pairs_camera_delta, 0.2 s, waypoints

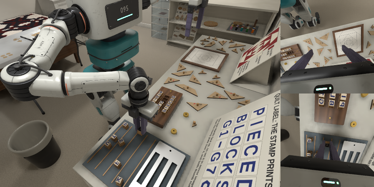R 2 149 656, 4 74 67, 82 36 -44, 18. L 299 -359 895, 4 74 67, 63 -54 56, 128. Base. Camera 1387, -4 -74 -67

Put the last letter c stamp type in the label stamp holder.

R: position x=+1 y=-20 z=-13 rotation rx=+0.0 ry=+0.0 rz=+0.1 grip=-8 | L: position x=+0 y=+0 z=+0
